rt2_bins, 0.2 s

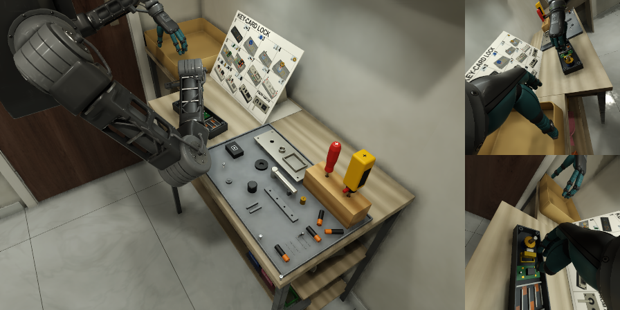R 432 35 79, 13 -3 -99, 36 93 2, 20, tips 15 30 124, 24 64 125, 6 65 126, -10 40 66. L 474 335 153, 0 -1 -100, -42 91 -1, 96, tips 15 12 123, 21 -106 124, 4 -106 125, -13 -107 122. Base. Camera 33 -870 783, 37 60 -71, 85 -53 -1

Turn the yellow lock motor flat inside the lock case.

0 127 132 128 125 121 101 203 128 128 128 128 128 128 128 128 128 128 128 128 128 128 128 128 128 128 0 128 128 128 128 128 128 128 128 128 128 128 128 128 128 128
